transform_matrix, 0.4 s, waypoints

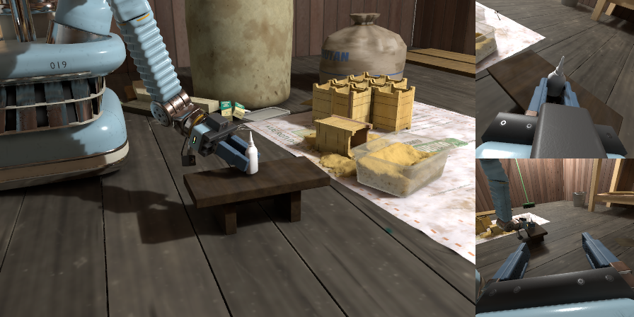R 466 -106 288, 49 87 -7, 87 -48 12, 94. L 559 449 131, 74 55 -38, 59 -81 0, 28. Camera 1361 194 468, -89 26 -37, 29 96 -4
right matrix: -0.066 0.871 0.487 0.466 0.120 -0.477 0.870 -0.106 0.991 0.116 -0.073 0.288; gripper: 0.094
left matrix: 0.308 0.593 0.744 0.559 0.226 -0.805 0.548 0.449 0.924 -0.001 -0.382 0.131; gripper: 0.028

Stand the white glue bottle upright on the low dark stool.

right matrix: -0.067 0.871 0.487 0.466 0.120 -0.477 0.870 -0.106 0.991 0.117 -0.072 0.288
left matrix: 0.317 0.593 0.740 0.559 0.231 -0.805 0.546 0.449 0.920 -0.002 -0.392 0.127; gripper: 0.024
